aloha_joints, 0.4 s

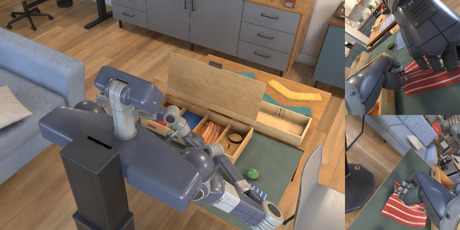R joints 60 55 -102 120 76 -66 -36, 293 -53 44, 0 2 -100, -7 100 2, 0, tips 16 43 122, 21 57 124, 4 58 124, -13 55 122, -28 57 109. L joints 29 69 -95 95 79 -50 -17, 419 -41 43, 1 -2 -100, -16 99 -2, 0, tips 16 -42 122, 21 -57 125, 4 -56 124, -12 -53 122, -27 -55 110. Torso joints 522. Base. Camera -506 -506 1207, 64 40 -66, 53 -85 0
[0.501, 1.207, -1.661, 1.661, 1.374, -0.873, -0.297, 0.00, 0.016, -0.042, 0.122, 0.021, -0.057, 0.125, 0.004, -0.056, 0.124, -0.012, -0.053, 0.122, -0.027, -0.055, 0.110, 1.051, 0.966, -1.781, 2.103, 1.319, -1.154, -0.627, 0.00, 0.016, 0.043, 0.122, 0.021, 0.057, 0.124, 0.004, 0.058, 0.124, -0.013, 0.055, 0.122, -0.028, 0.057, 0.109, 0.522, 0.000, 0.000, 0.000]

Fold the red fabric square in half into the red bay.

[0.497, 1.253, -1.626, 1.686, 1.409, -0.907, -0.271, 0.00, 0.016, -0.047, 0.120, 0.021, -0.052, 0.124, 0.004, -0.055, 0.124, -0.012, -0.053, 0.122, -0.027, -0.055, 0.110, 1.022, 0.992, -1.708, 2.148, 1.332, -1.190, -0.533, 0.00, 0.016, 0.045, 0.121, 0.020, 0.052, 0.123, 0.004, 0.057, 0.124, -0.013, 0.054, 0.122, -0.027, 0.055, 0.109, 0.525, 0.000, 0.000, 0.000]
